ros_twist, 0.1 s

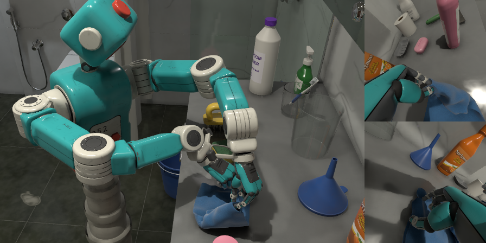R 384 154 33, -4 27 -96, 94 34 5, 21, tips 10 9 82, 10 52 83, 4 29 49, -6 27 43, -14 26 40. L 480 71 98, -19 -27 -94, -98 0 20, 0, tips 8 -26 81, 11 -36 82, 4 -30 42, -6 -28 37, -14 -28 34. Camera 789 -336 654, -62 53 -58, 65 76 1

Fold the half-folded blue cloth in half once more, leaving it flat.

right_twist: {linear: {x: -0.016, y: 0.003, z: -0.002}, angular: {x: -0.22, y: -0.02, z: 0.66}}
right_gripper: {position: 0.021}
right_thumb: {thumb_x: 0.000, thumb_y: 0.000, thumb_z: 0.000}
right_index: {index_x: 0.000, index_y: 0.000, index_z: 0.000}
right_middle: {middle_x: 0.000, middle_y: 0.000, middle_z: 0.000}
right_ring: {ring_x: 0.000, ring_y: 0.000, ring_z: 0.000}
right_little: {little_x: 0.000, little_y: 0.000, little_z: 0.000}
left_twist: {linear: {x: 0.000, y: 0.000, z: 0.000}, angular: {x: 0.00, y: 0.00, z: 0.00}}
left_gripper: {position: 0.000}
left_thumb: {thumb_x: 0.000, thumb_y: 0.000, thumb_z: 0.000}
left_index: {index_x: 0.000, index_y: 0.000, index_z: 0.000}
left_middle: {middle_x: 0.000, middle_y: 0.000, middle_z: 0.000}
left_ring: {ring_x: 0.000, ring_y: 0.000, ring_z: 0.000}
left_little: {little_x: 0.000, little_y: 0.000, little_z: 0.000}
